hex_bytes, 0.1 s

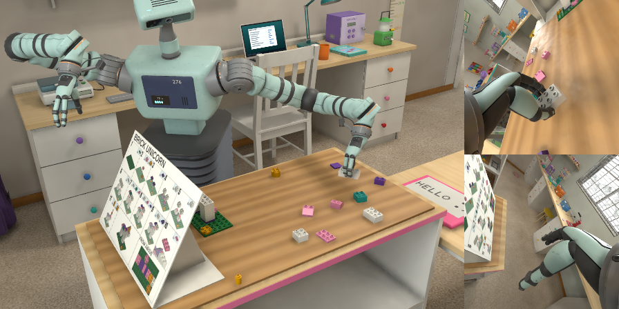R -467 466 1198, 0 100 -3, -20 -3 -98, 81, tips 13 -10 103, 18 89 104, 3 89 105. L 354 731 1311, -1 100 -2, 46 2 89, 28, tips 13 -19 104, 20 -60 105, 5 -60 105. Base. Camera 797, -2 45 89, 100 4 0

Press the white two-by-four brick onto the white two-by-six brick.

800800800800800800000800800800800800800800800800800800800800800800D5A800800800800800800800800800800800800
